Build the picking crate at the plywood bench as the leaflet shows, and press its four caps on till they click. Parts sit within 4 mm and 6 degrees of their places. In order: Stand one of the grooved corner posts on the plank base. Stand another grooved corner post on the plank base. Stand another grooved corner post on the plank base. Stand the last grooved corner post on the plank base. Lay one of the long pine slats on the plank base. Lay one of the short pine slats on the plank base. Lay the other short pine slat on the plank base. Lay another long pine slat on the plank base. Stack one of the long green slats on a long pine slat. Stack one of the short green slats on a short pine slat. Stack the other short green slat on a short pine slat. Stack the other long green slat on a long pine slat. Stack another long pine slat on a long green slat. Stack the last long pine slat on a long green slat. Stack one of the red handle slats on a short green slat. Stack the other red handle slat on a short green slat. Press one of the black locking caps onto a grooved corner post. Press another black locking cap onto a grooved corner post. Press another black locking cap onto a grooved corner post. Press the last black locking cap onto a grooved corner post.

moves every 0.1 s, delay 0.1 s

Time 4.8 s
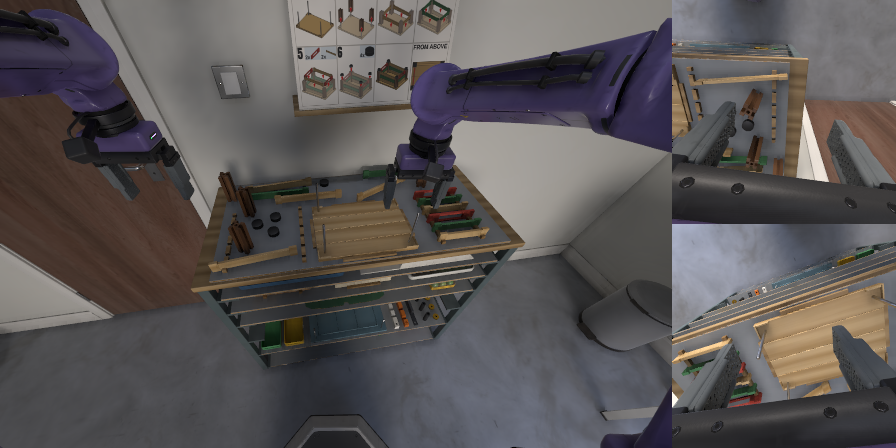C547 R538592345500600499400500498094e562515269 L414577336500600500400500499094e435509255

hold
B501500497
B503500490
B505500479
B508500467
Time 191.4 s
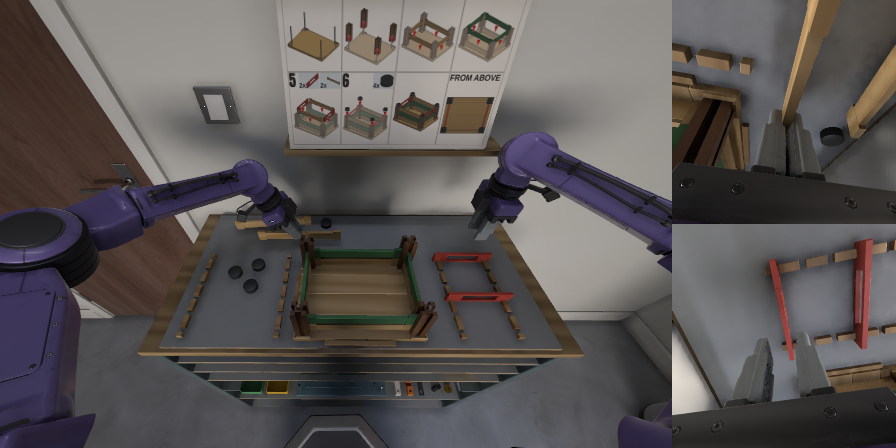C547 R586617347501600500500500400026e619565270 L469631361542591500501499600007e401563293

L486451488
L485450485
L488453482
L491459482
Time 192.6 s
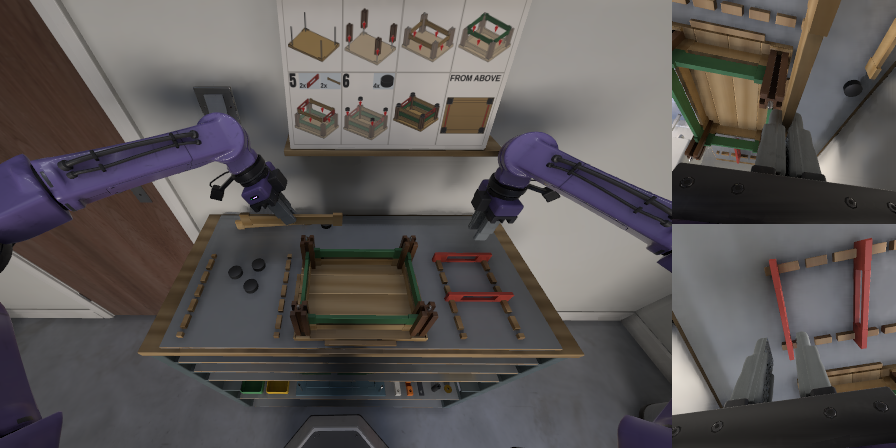C547 R586617347501600500500500400026e619565270 L475604345542591500501500600007e396549284

L560501492500501499500e534494518
L560501496e538497520
L555502499
L548502499
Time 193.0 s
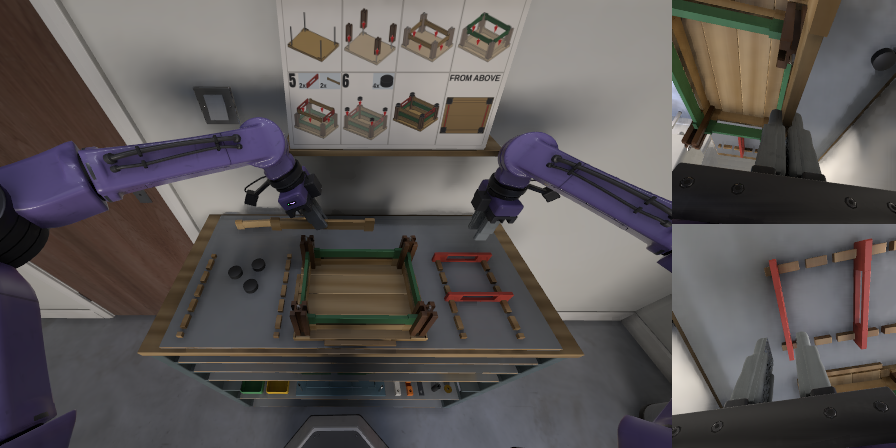C547 R586617347501600500499500400026e619565270 L494605343542591499502500600007e408547290

L539503499
L532503499
L523507500
L516511500
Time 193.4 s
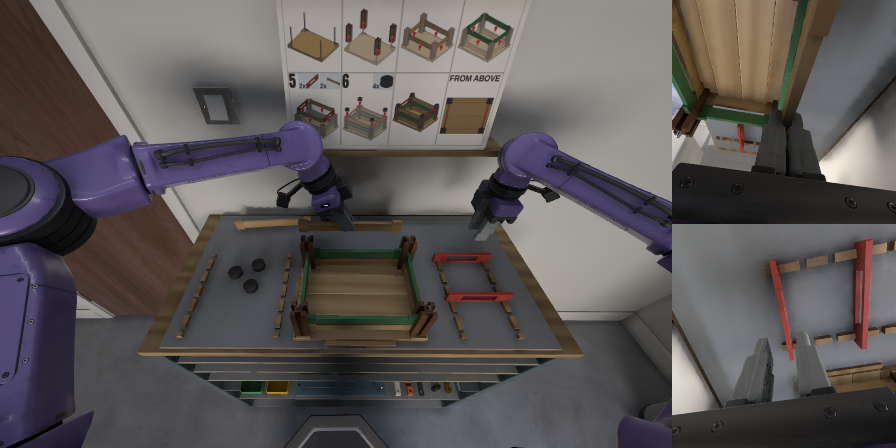C547 R586618347501600500500500400026e619565270 L507606342543590499502500600007e417547294

L508513500
L504513500
L501512500
L500510500
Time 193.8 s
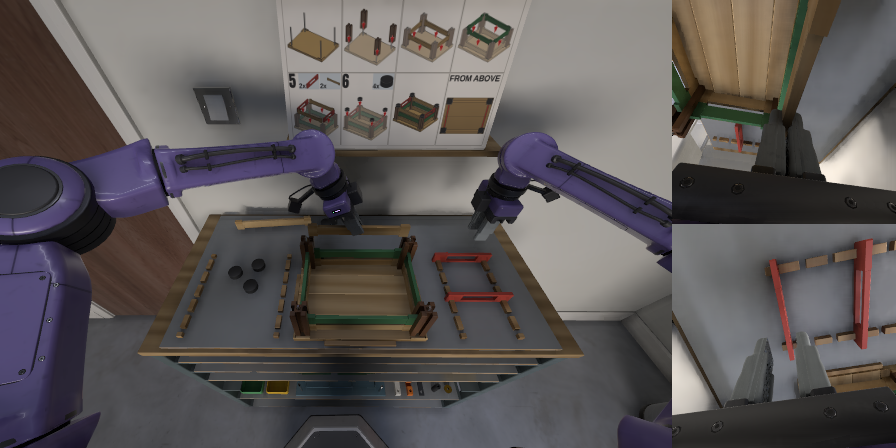C547 R586618347501600500500500400026e619565270 L510610342543590499502500600007e419548295

L500507500
hold
hold
hold
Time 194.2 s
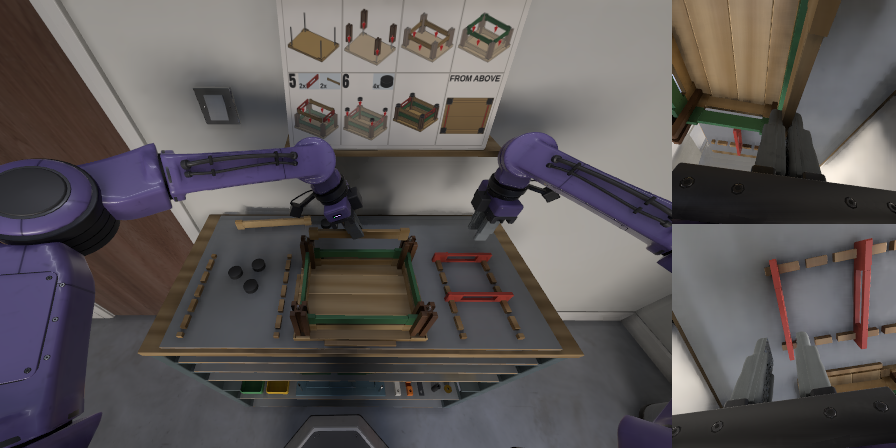C547 R586618347501600500500500400026e619565270 L510613342543590499502500600007e419549295

hold
L500500500
L501502500
L501504500
L500505500
L500505500
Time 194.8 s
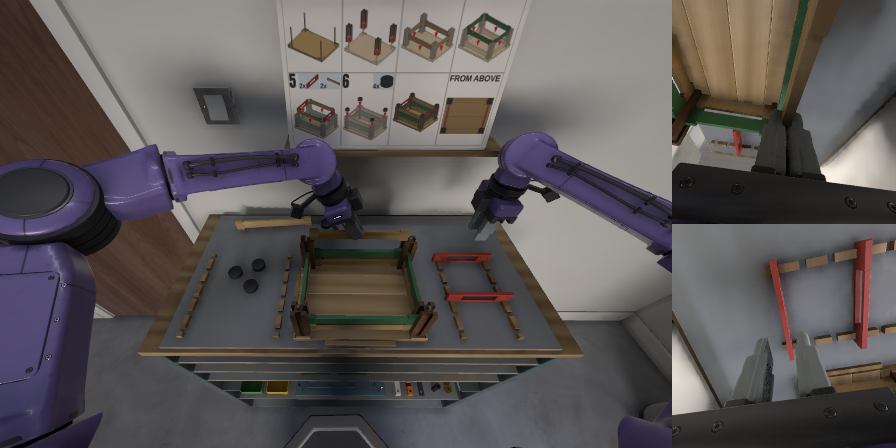C547 R586618347501600500500500400026e619565270 L511614343543590499502500600007e419549295

L499505500
L500506500e497506502
L500504500500500499500e497506502
hold
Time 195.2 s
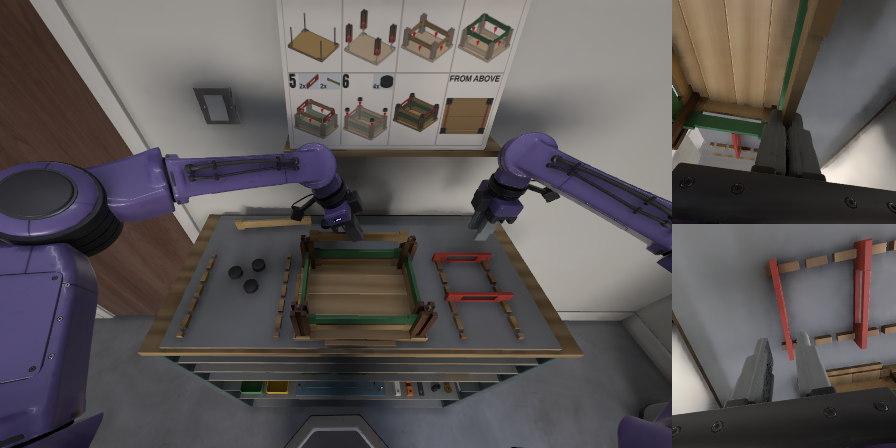C547 R586618347501600500500500400026e619565270 L511616342543590499502500600007e419551296

hold
hold
L500502500
L500504500
L500508500
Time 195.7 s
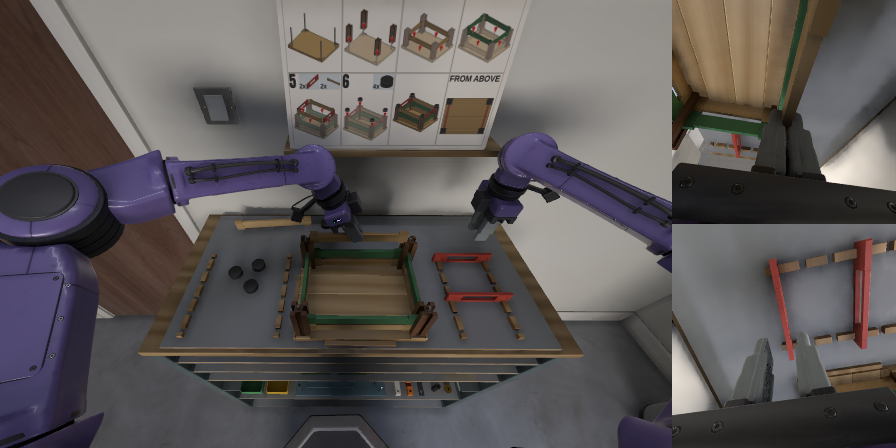C547 R586618347501600500500500400026e619565270 L511616343544590499502500600007e419551296

L500510500
L500512500
L500513500
L500511499
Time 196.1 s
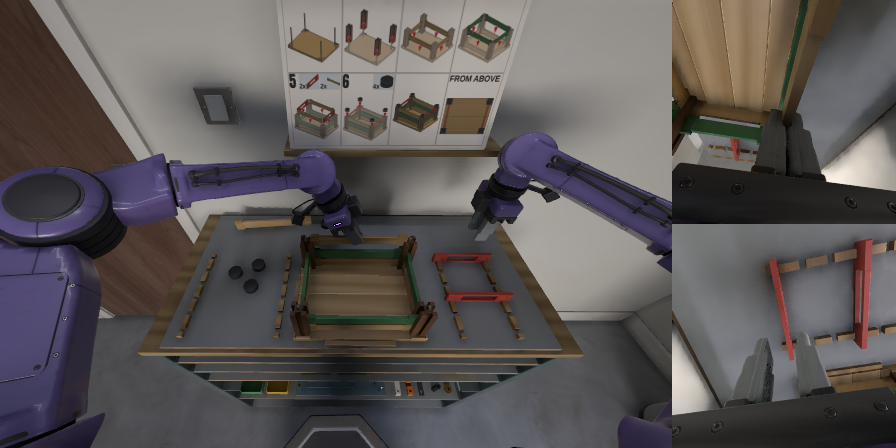C547 R586618347501600500500500400026e619565270 L511619343544590499502500600007e419553297

L499509499
L499506499
L499505500
L500503500
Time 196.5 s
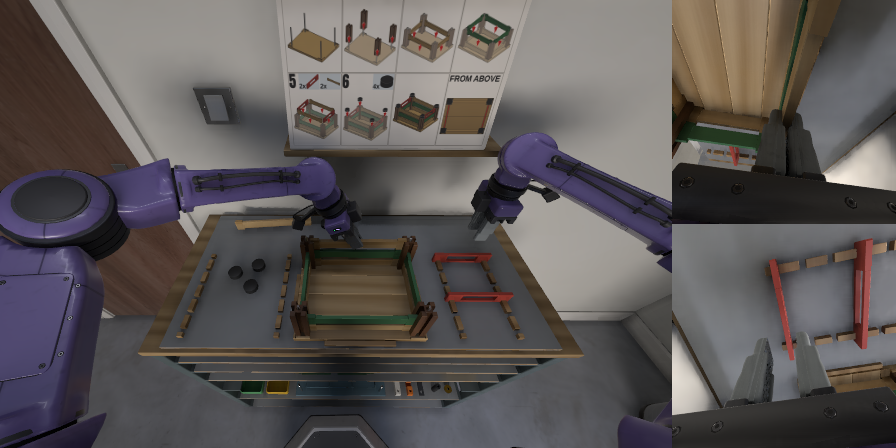C547 R586618347501600500500500400026e619565270 L511622342544590499502500600007e419553297

hold
hold
hold
L500501500500500499517
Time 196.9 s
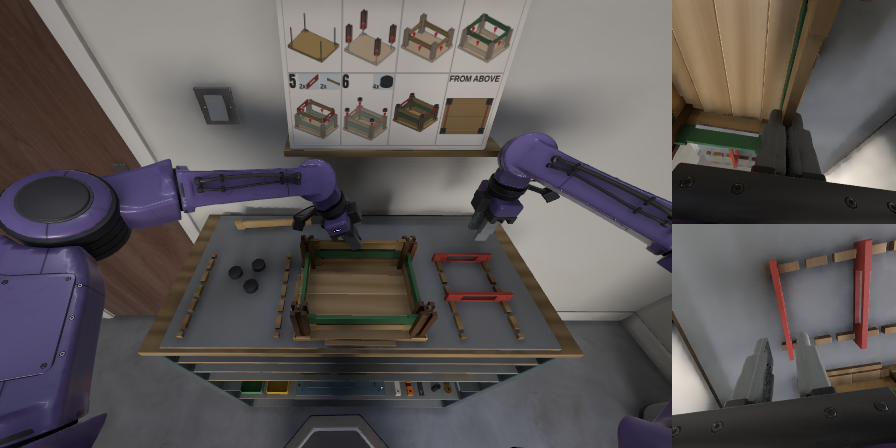C547 R586618347501600500500500400026e619565270 L511623342543590499502500600007e419553297

hold
hold
hold
L500497500
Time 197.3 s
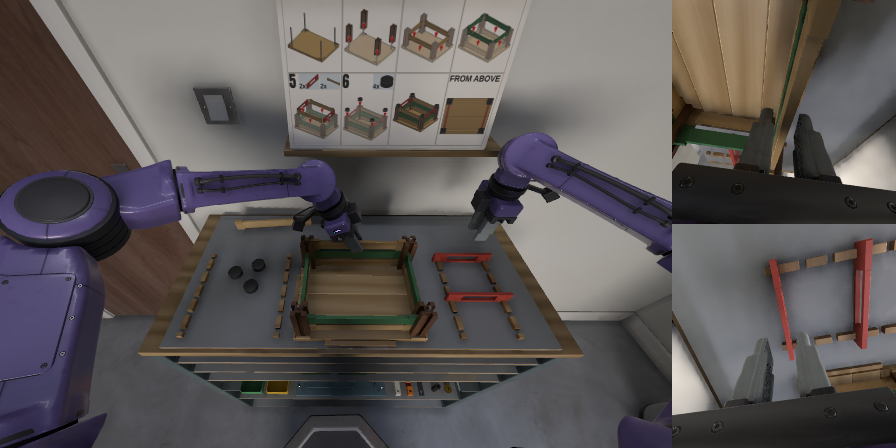C547 R586618347501600500500500400026e619565270 L511623342544590499502500600024e419554297

L500494500
L500488500
L500481500
L500474499
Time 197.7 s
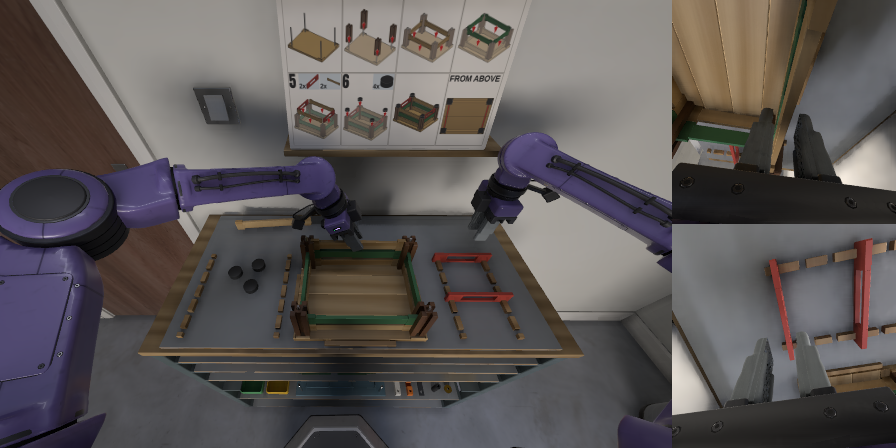C547 R586618347501600500500500400026e619565270 L511620342544590499502500600024e419552296

L501471499
L501473499
L501478500
L500486500
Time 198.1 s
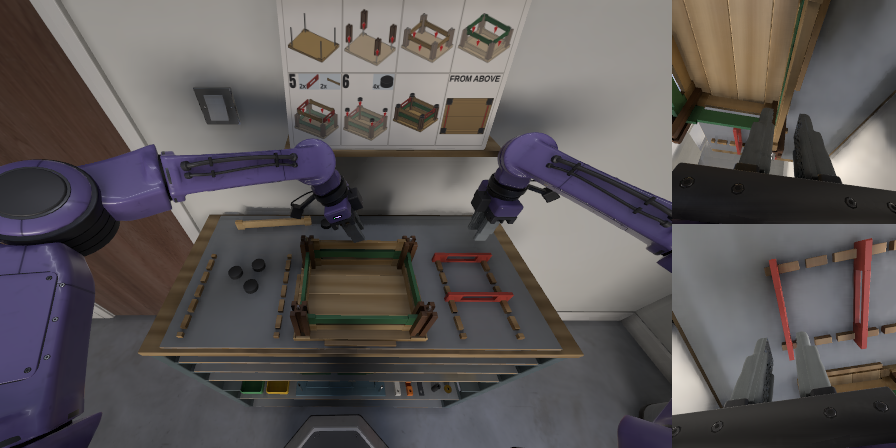C547 R586618347501600500500500400026e619565270 L511611342544590499502500600024e419548295

hold
hold
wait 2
L496500500500500501500e497503500
L492500501
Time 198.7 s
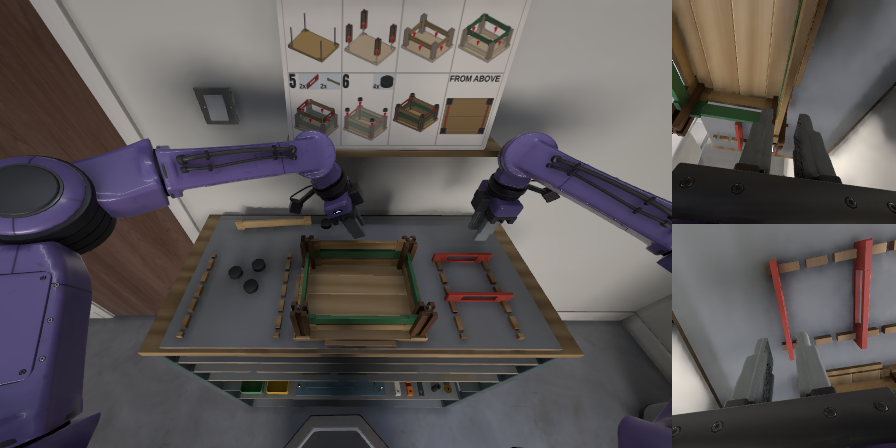C547 R586618347501600500500500400026e619565270 L511609342544590499502500600024e419548294

L484500502500499502500
L476499503500499502505
L466499503501499504500
L458500503501499505497
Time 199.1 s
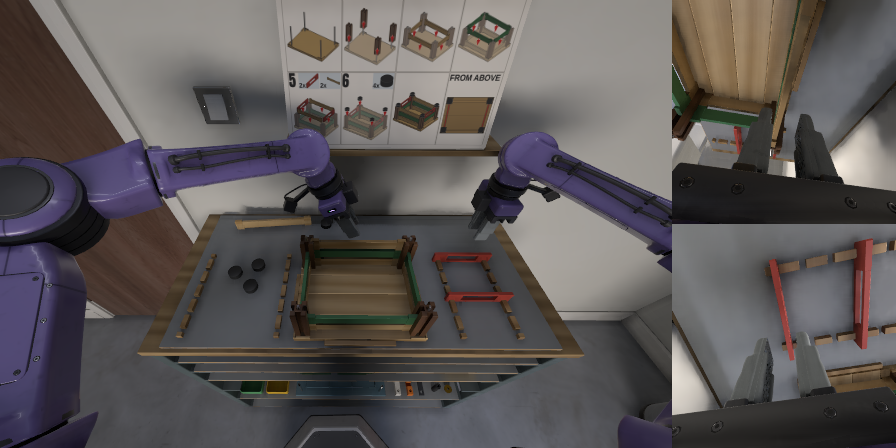C547 R586617347501600500500500400026e619565270 L505609343542591500501500600029e414547293

L449501504501498506500
L442501505501498506500e467499485
L438502507501498506500e466501484
L438503509501498507500e469503485
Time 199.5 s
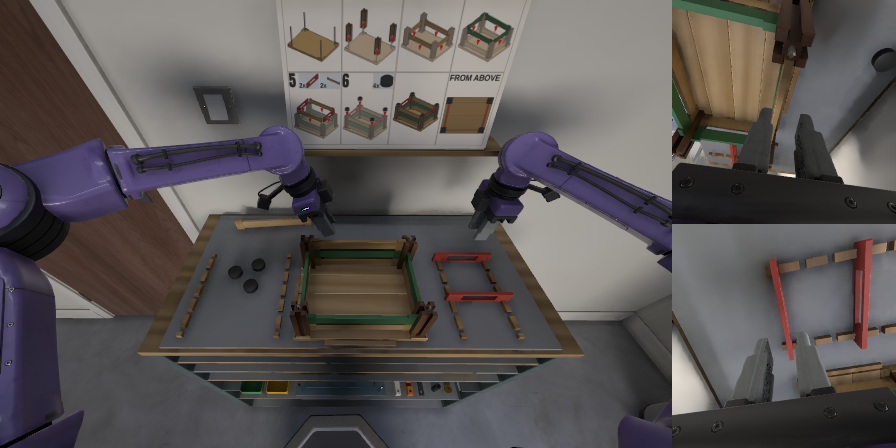C547 R586617347501600500500500400026e619565270 L488609345536593502499498600026e404546288

L440505513501497507500
L442506518501497507500
L445508523502497507505
L450512527502497507500
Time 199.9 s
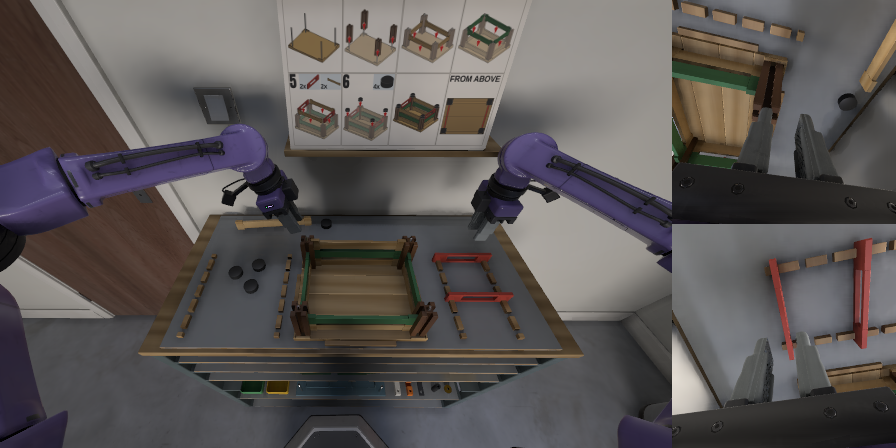C547 R586618347501600500500500400026e619565270 L468611349529596505496496600026e397548284

L457516531502497507500
L464519535502497506497
L470521539502498506500e511517515
L474524542502498505500
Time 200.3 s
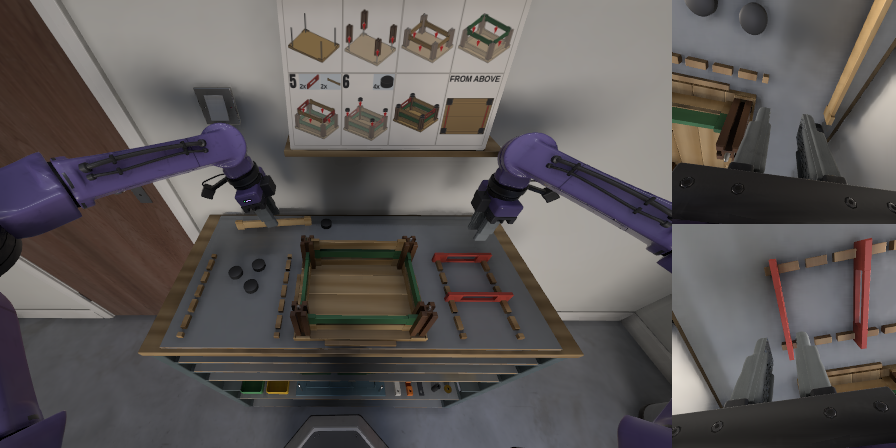C547 R586618347501600500500500400026e619565270 L454616360522597507493494600028e398551287

L479525539502498504500
L484526534
L491525528502499502500
L495524523
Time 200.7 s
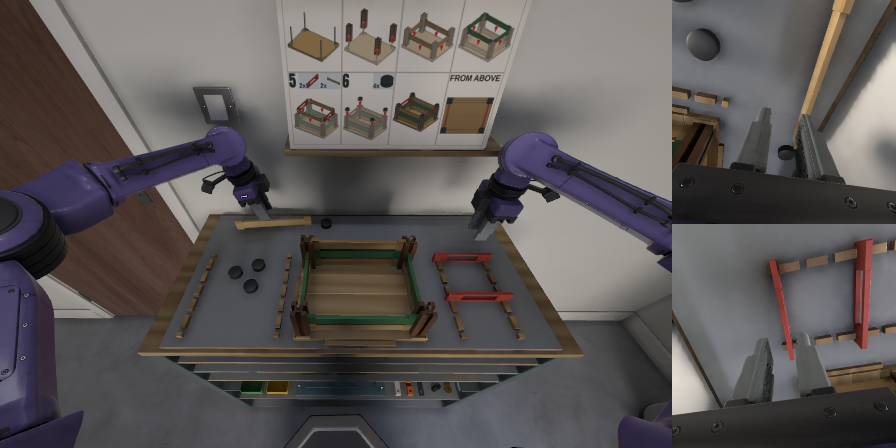C547 R586617347501600500499500400026e619565270 L447624372518598509492493599028e403558292

L499522519501500501500
L499521516
L500517513
L500513509
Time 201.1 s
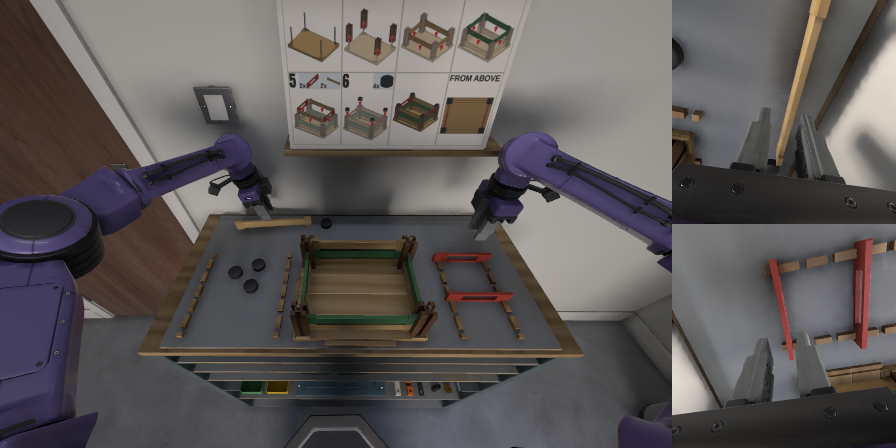C547 R586617347501600500500500400026e619565270 L446632379517598509492492599028e409563296

L500507505
hold
hold
L500500500500501500500
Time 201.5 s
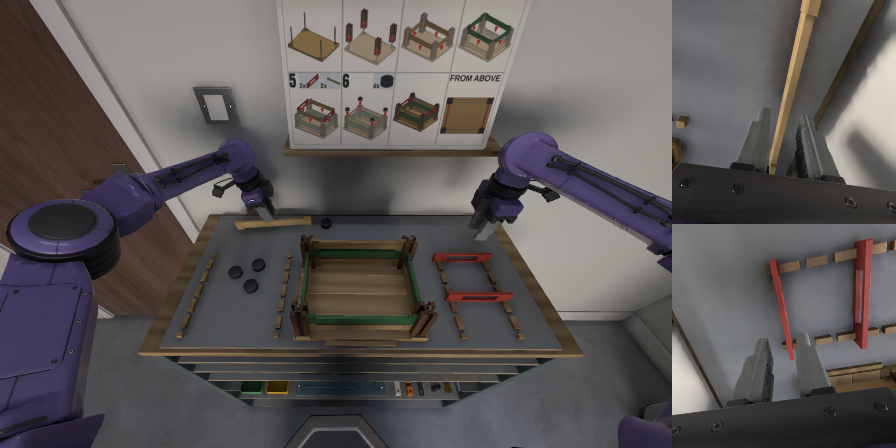C547 R586617347501600500500500400026e619565270 L446634381517598510492492599028e410565297

hold
hold
hold
L501502501
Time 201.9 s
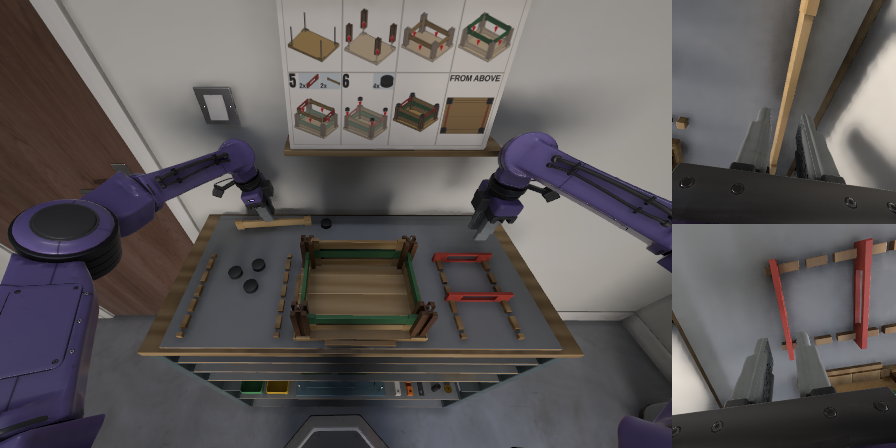C547 R586617347501600500500500400026e619565270 L446634381517598509493492599028e410565297

L501505501
L502512502
L503517503
L504520503
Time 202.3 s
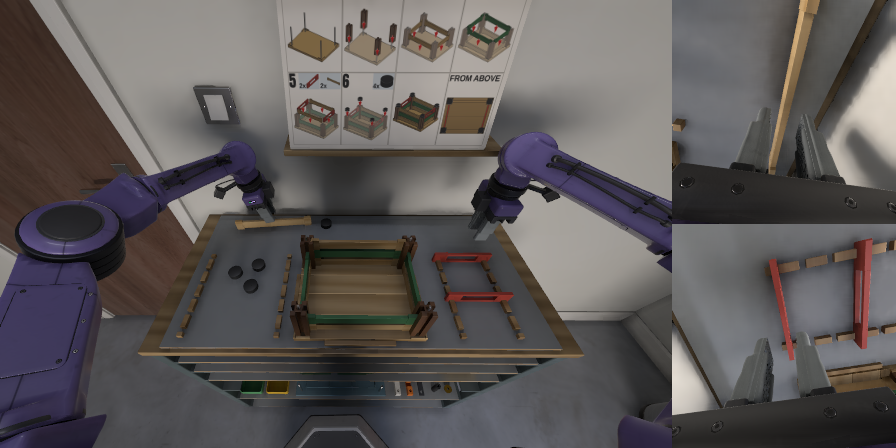C547 R586617347501600500500500400026e619565270 L446637381517598509493492599028e411567298

L504520503
L503516502
L502513501
L501507500501499500500
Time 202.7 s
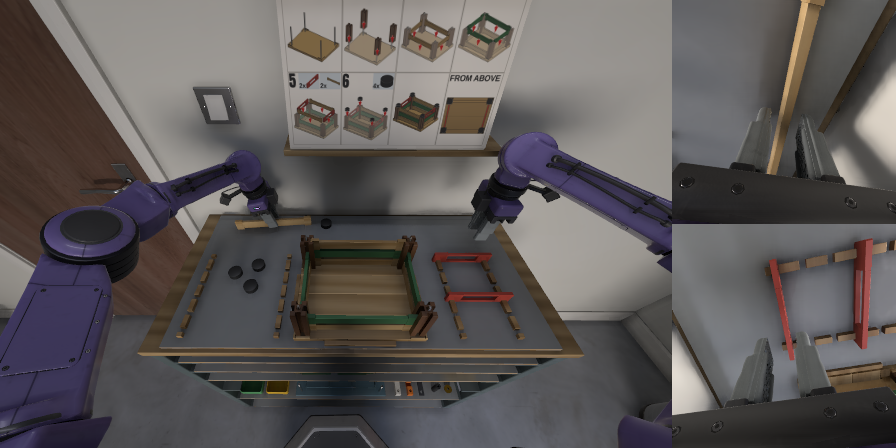C547 R586617347501600500500500400026e619565270 L448643382517598509493492599028e413570299

hold
hold
L499499500500500500494
hold
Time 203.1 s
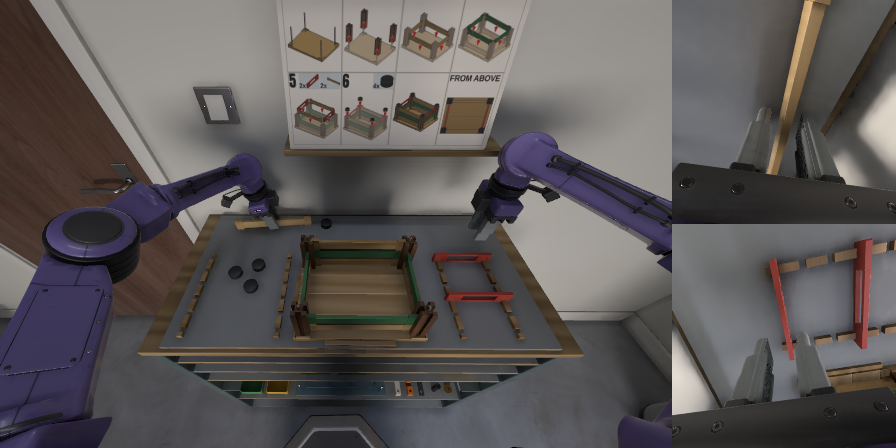C547 R586617347501600500500500400026e619565270 L448644382517598510492491599022e413570299

hold
hold
L500500500500500500494
hold
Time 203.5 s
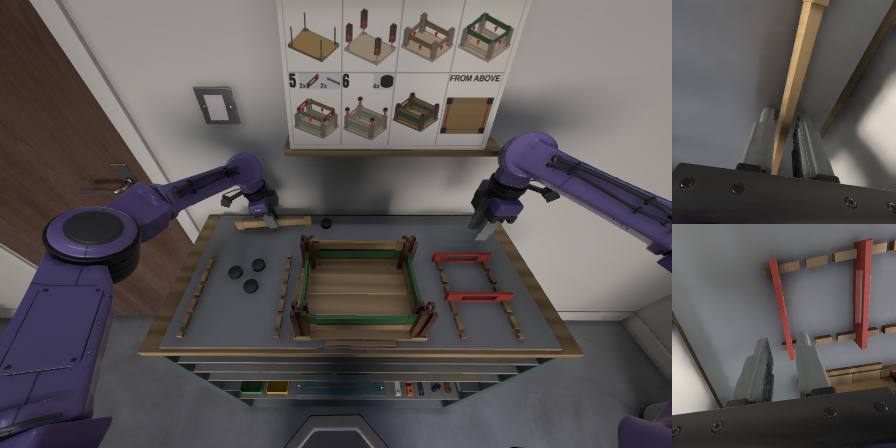C547 R586617347501600500500500400026e619565270 L448644382517598510492491599016e413570299

L500500500500500500496
hold
L500500500500500500497
hold
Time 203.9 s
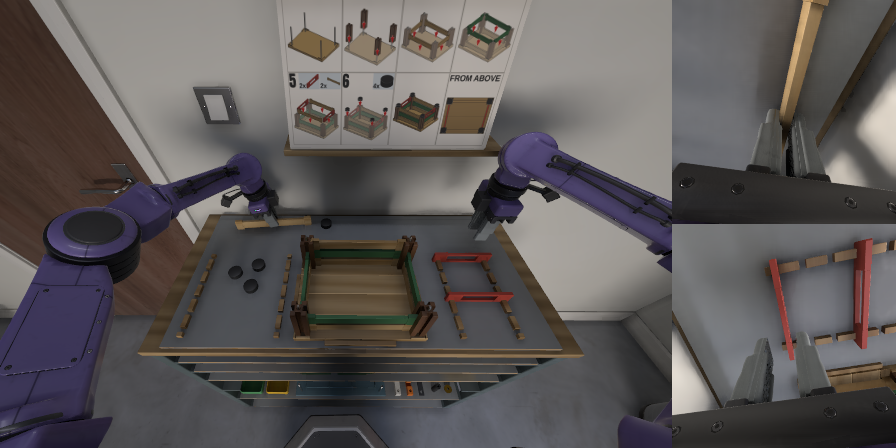C547 R586617347501600500500500400026e619565270 L448644382517598510492491599008e413570299

L500500500500500500497
hold
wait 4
L500498499
L499494498
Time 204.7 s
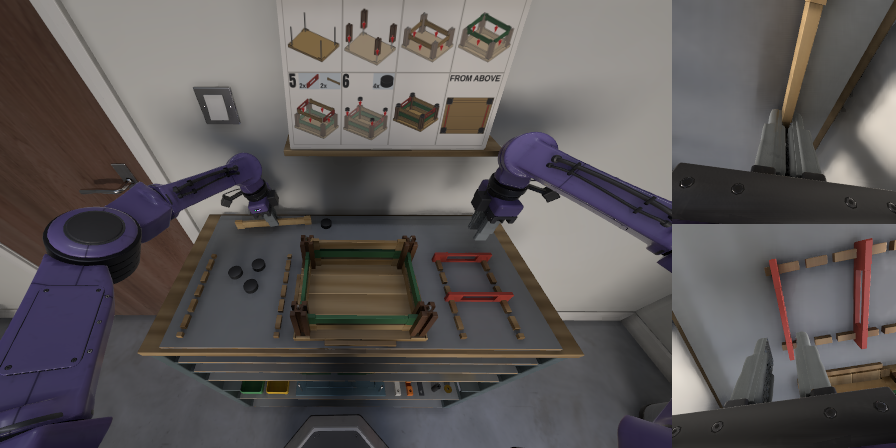C547 R586617347501600500500500400026e619565270 L448644382517598510492492599007e413570299

L499488498
L499482496e492492496
L498475493
L497469489500501500500
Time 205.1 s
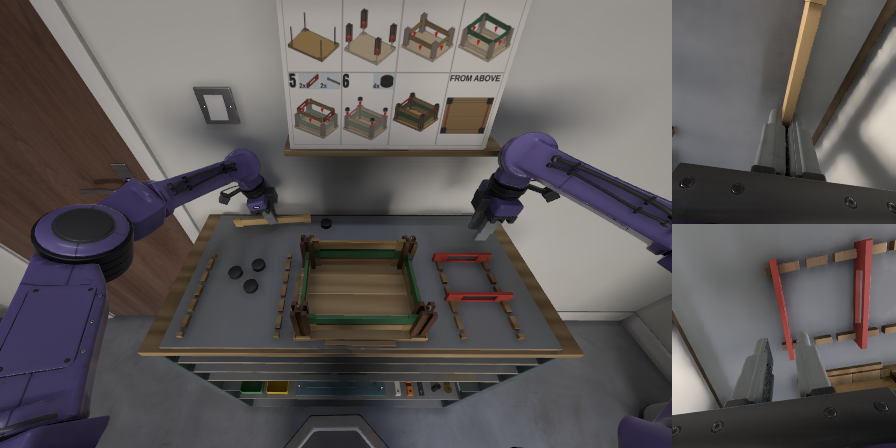C547 R586618347501600500500500400026e619565270 L447639381517598510492491599007e411567298

L495462483499502500500
L493458477
L493455470498502500500
L494453465497502500500
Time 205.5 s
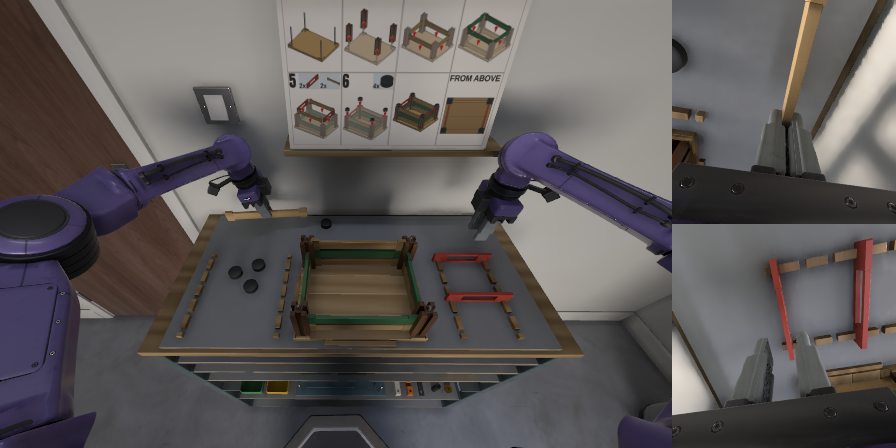C547 R586618347501600500500500400026e619565270 L445626374517598509494492599007e404558293

L498455460497503500500e474475475
L503458456497503500500
L508464451497503500500
L513469447496503500500
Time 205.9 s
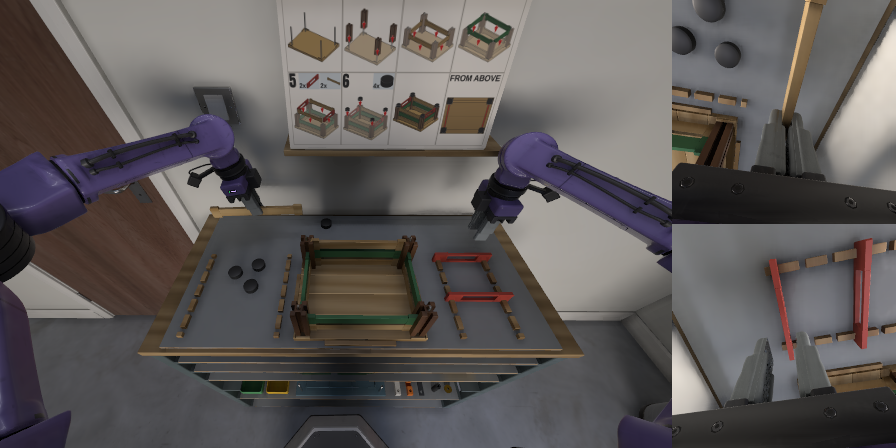C547 R586617347501600500500500400026e619565270 L446610358517598506497494600007e395549284

L519475444496503500500
L525480444496502500500e486485478
L531485445497502500500
L535490447497502499500
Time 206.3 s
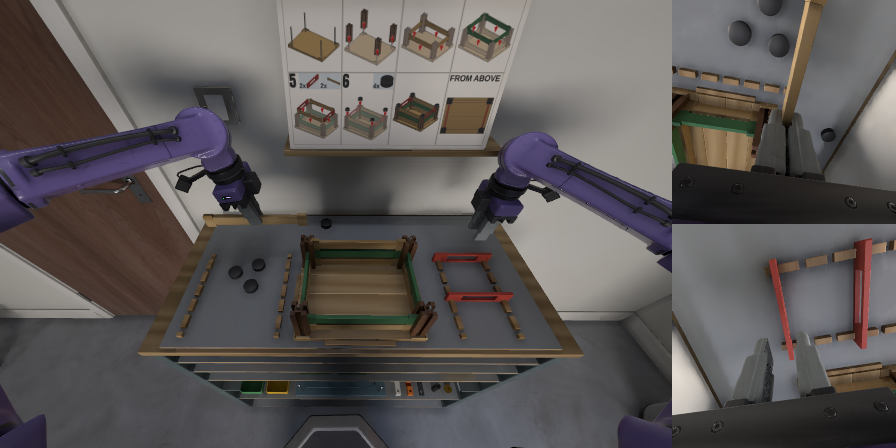C547 R586618347501600500500500400026e619565271 L453604342517598503499497600007e390544276

L540493449497502499500
L543495451
L547497454498501500500
L550498456e519485504
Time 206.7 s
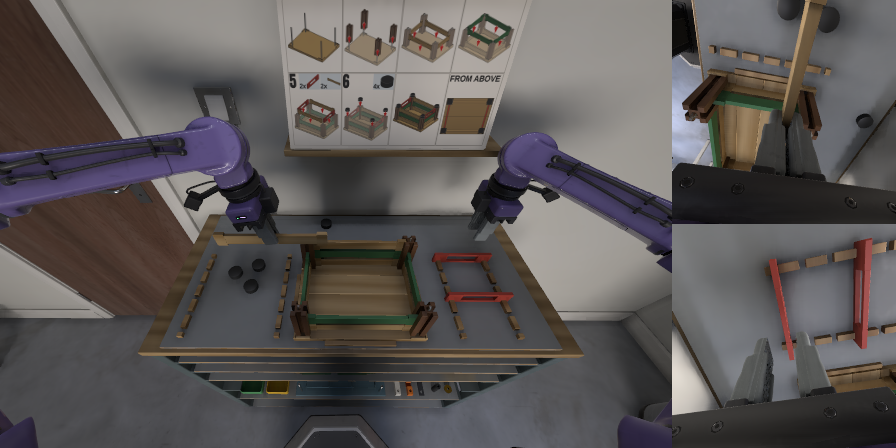C547 R586618347501600500500500400026e619565270 L467602326518598501501499600007e392538273

L554499460
L556499463499501499500
L556499465
L554500466
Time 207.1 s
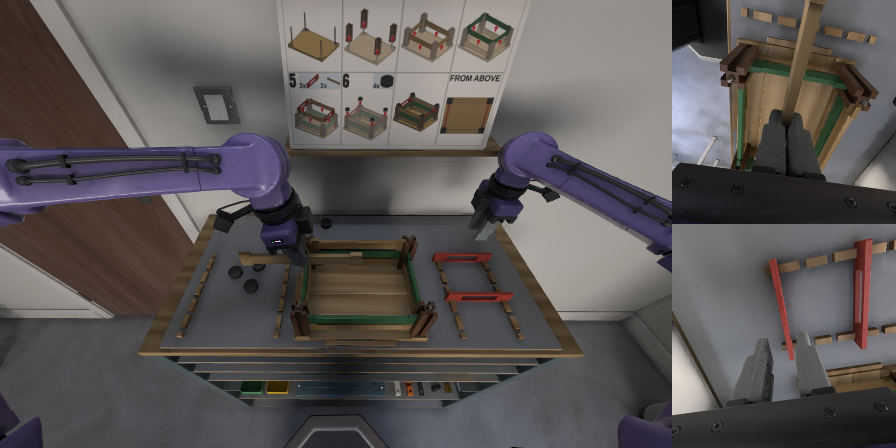C547 R586617347501600500500500400026e619565270 L485601313517598500502500600007e401532276

L551501468e536486509
L547503471e535490509
L542504476
L537505480
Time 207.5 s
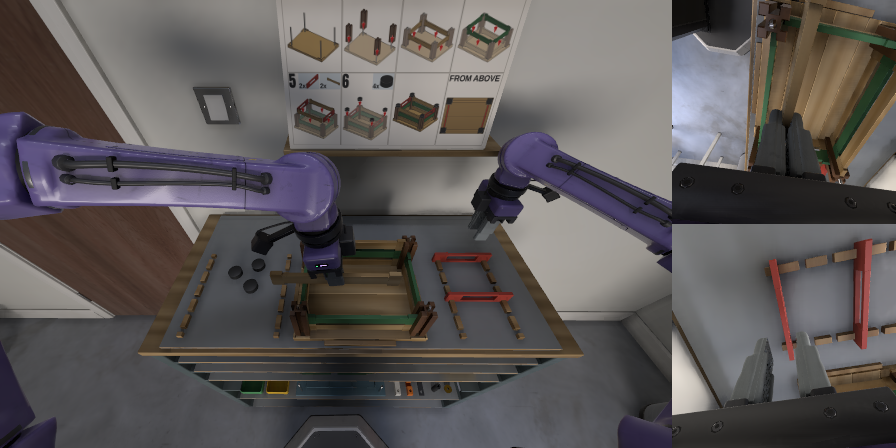C547 R586617347501600500500500400026e619565270 L501602303518598500502500600007e413528279

L530508486
L524512490
L517516493
L511519495
